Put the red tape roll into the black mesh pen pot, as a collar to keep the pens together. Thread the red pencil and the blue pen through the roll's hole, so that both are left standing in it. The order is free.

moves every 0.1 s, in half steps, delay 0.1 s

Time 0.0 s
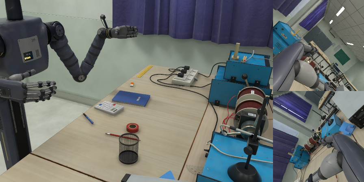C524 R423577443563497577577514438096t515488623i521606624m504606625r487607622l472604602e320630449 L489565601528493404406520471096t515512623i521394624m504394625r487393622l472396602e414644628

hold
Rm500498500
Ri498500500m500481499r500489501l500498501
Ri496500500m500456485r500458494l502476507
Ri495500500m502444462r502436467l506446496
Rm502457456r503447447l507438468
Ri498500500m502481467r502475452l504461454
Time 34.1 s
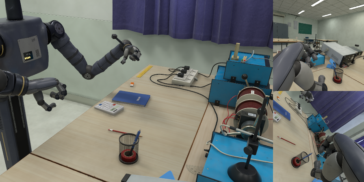C524 R437595434549586517556455570011t518528606i518565608m507543574r490540566l478539560e334595425 L494596555479551417436557551026t516484608i517429608m506456574r490460566l478461560e429637623

R447464476513504506500 L506534443524522482500t500496499i501505499m500500499r500500499l500500499
R472480488 L506534443525522480500t500504500i500501500m500501500r500499500l501500500
R493494496502500501500 L508536446523520480500t500500499r500500501
L508536444522520482500t500498500m500500501r500500501
L506536443522522482500t500497500
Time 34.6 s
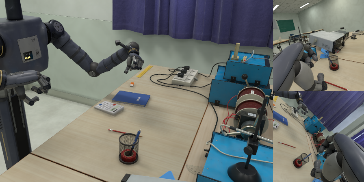C524 R428589430547586522559451564011t518528606i518565608m507543574r490540566l478539560e324588424 L495606540474572435459553575020t517479606i517432607m506457574r490460566l479461560e440630618

R500500500 L504534443522522482500t500498500i500502500r500500499
L504534443522522482500t501490497i502510496m500500497r500500497l500499498
L504534443522522482500t500499500i500501500m500500499r500500499l500499500
L504536445522522482500t500500501i499497501m500500501
L506538445523522480500i499494502m500500502r500500501l500500501
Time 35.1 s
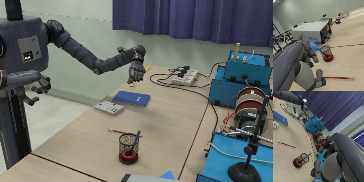C524 R428589430547586522559451564011t518528606i518565608m507543574r490540566l478539560e324588424 L497617525476588458486540591011t517472605i518436606m506457573r490460565l479460559e449621607

L504538445521522479500r500500501
L502538444520520481500
L504538445522520482500
L504538445523522480500
L501540446523522480500
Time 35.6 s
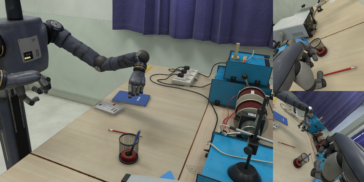C524 R428589430547586522559451564011t518528606i518565608m507543574r490540566l478539560e324588424 L498628511487597482511520597016t517475607i517432607m506457574r490460566l479461559e454612593

L500540450522520482500
L501540454518518482500
L504540459512514487500
L505536470508508494500
L503520484503502497500
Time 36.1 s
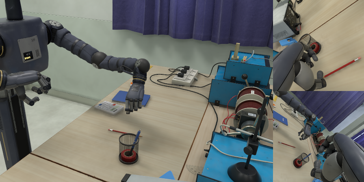C524 R428589430547586522559451564011t518528606i518565608m507543574r490540566l478539560e324588424 L499640499499600499530501596016t517475607i517432607m506457574r490460566l479461559e454601577

hold
hold
hold
R500502500 L500502500
R500512500e500512500 L500512500e500512500
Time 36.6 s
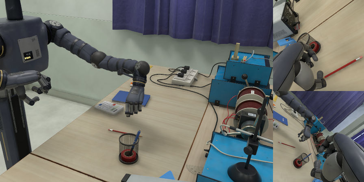C524 R428589430547586522559451564011t518528606i518565608m507543574r490540566l478539560e324588424 L500641498500600500530500595016t517475607i517432607m506457574r490460566l479461559e454600574

R500528500e500528500 L500528500e500528500
R500542500e498538499 L500544500e499540498
R500548500e498540501 L500548500e499542498
R500544500e498538499 L500542500e500538500
R499538502e500538500 L500538500e500538500
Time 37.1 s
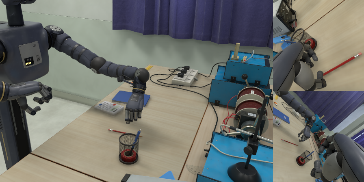C524 R428599430547586522559451564011t518528606i518565608m507543574r490540566l478539560e324596424 L500651498500600500530500595016t517475607i517432607m506457574r490460566l479461559e454608573

R499536502e500538500 L499536502e500538500
R499536502e500536500 L499534502e500536500
R500530500e502534499 L500530500e502534501
R500518500e505528497 L500518500e504528501
R500504500
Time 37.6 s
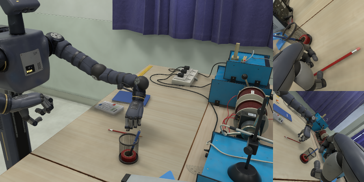C524 R428608430547585522559451564011t518528606i518565608m507543574r490540566l478539560e324606424 L500660498500600500530500595016t517475607i517432607m506457574r490460566l479461559e454618574

hold
hold
hold
R500502500 L498506499
L494518500500502500500
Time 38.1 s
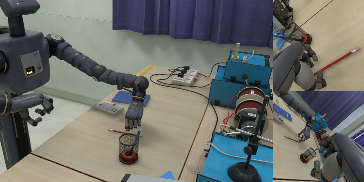C524 R428608430547586522559451564011t518528606i518565608m507543574r490540566l478539560e324607424 L500660498500600500530500596016t517475607i517432607m506457574r490460566l479461559e454619574

L492532500t501497499i500502500
L494538500t501496498i501503499m500500499r500500499
L498536501t501498499i500502500m500499500r499500500
L499526502t500496499i500504499m500500499r500500499l500500499
L500516500t500500501i500500501m500500501r500500501l500501500
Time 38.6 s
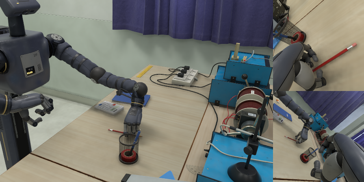C524 R428608430547586522559451564011t518528606i518565608m507543574r490540566l478539560e324607424 L498669498500600500531500595012t518472606i518434607m506456574r490460566l479461559e452623574

L500508500t500498499i501504499m500500499r500500499l500500499
Lt500502501i500499501m500500501r500500501l500500501
Li499498501
hold
Lt500497500i500503501
Lt500496500
hold
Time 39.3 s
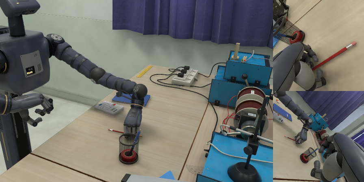C524 R428608430547585522559451564011t518528606i518565608m507543574r490540566l478539560e324607424 L498670498500600500530500595011t517471606i518435607m506457575r490460566l478461560e452623573

Lt500497500i500504500
L501502502t500498500i500504500
Lt500498500i500504500
Lt500498500i500504500
Lt500497500i500504500
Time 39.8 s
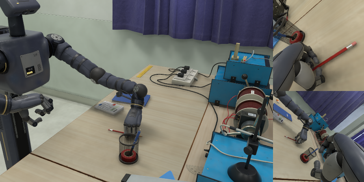C524 R428608430547586522559451564011t518528606i518565608m507543574r490540566l478539560e324608424 L498670498500600500530500595003t517466606i518441607m506457575r490460566l478461560e452623573

Lt500497500i500504501
L500498500t500497500i500504501
L500494500t500497500i500504500
L500488500t500501499i500501499m500500499r500500499
L500478500t501498498i501503497m500500497r500500497l501500498
